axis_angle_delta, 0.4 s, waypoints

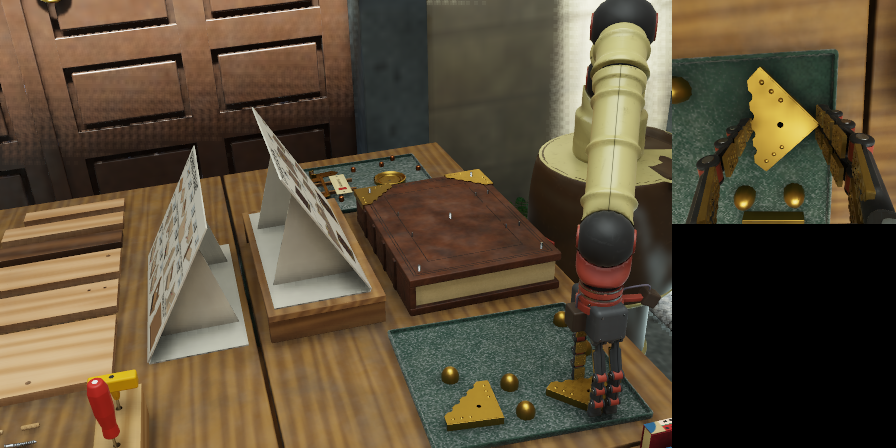R 540 532 891, 0 0 -100, 28 96 0, 75. Base. Camera 1263 1250 1720, -34 -82 -46, -91 42 -7

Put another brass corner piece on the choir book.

position: 0.3 -1.1 10.8; rotation: 0.03 -0.04 -1.00 3.9; gripper: 6.9
base: 0.0 0.0 0.0
